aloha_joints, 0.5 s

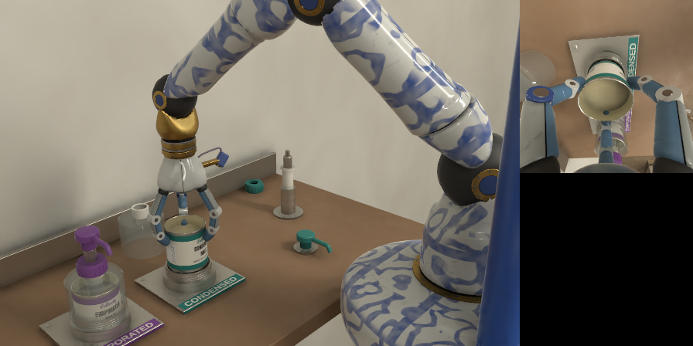R joints -43 36 -26 98 20 51 -138, 503 197 111, 0 1 -100, -83 55 0, 68, tips 0 -42 146, 36 20 146, -37 21 146. Torso joints 579. Base. Camera -289 762 615, 67 -64 -38, -70 -72 -3
[-0.744, 0.631, -0.448, 1.706, 0.347, 0.881, -2.406, 0.48, 0.000, -0.042, 0.146, 0.036, 0.020, 0.146, -0.037, 0.021, 0.146, 0.579, 0.000, 0.000, 0.000]

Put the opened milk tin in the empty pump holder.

[-0.717, 0.685, -0.412, 1.725, 0.369, 0.806, -2.424, 0.37, 0.000, -0.026, 0.142, 0.015, 0.009, 0.140, -0.015, 0.009, 0.139, 0.579, 0.000, 0.000, 0.000]
